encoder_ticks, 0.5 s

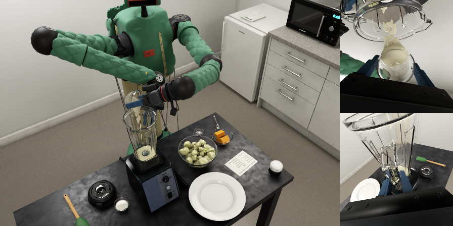R joints -38 134 36 132 54 -89 -56, 705 -368 357, 62 -60 -50, -69 -72 0, 23. L joints 91 -15 -56 47 -51 87 95, 754 -438 544, -62 -68 -39, 58 -73 36, 90. Torso joints 763. Camera 1597 -787 1267, -65 39 -66, 54 84 -4
1616,3574,2454,3545,2661,1032,1410,23,3083,1882,1410,2581,1468,3043,3127,90,763

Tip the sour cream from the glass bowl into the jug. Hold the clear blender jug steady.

1616,3573,2454,3546,2658,1035,1408,10,3005,1893,1474,2614,1536,2972,3147,75,763
